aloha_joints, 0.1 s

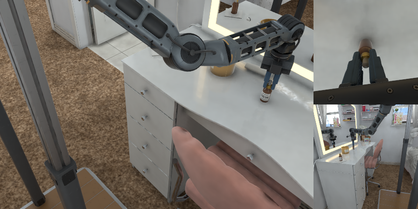R joints -123 -47 135 60 31 -96 137, 834 -381 382, 0 0 -100, 41 -91 0, 17. Torso joints 476. Camera -59 -716 1097, 51 52 -69, 72 -69 2
[-2.151, -0.815, 2.356, 1.043, 0.544, -1.669, 2.396, 0.18, 0.476]

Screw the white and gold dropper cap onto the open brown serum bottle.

[-2.152, -0.812, 2.357, 1.038, 0.541, -1.663, 2.409, 0.11, 0.476]
